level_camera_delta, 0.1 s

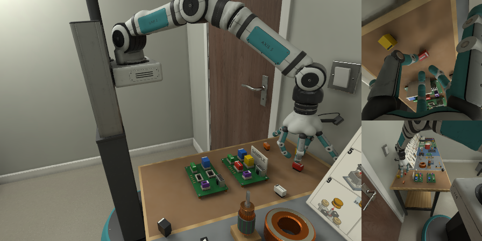R 348 398 567, -1 100 0, -87 0 -49, 34, tips 0 -25 146, 111 -36 131, 15 20 147, -14 20 146, -113 -37 129. Base. Camera 458, -3 40 92, 100 8 0

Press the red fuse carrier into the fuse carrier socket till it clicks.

R499501500500500500501t500500500i502499498m500500500r500500500l500500500 B500500500
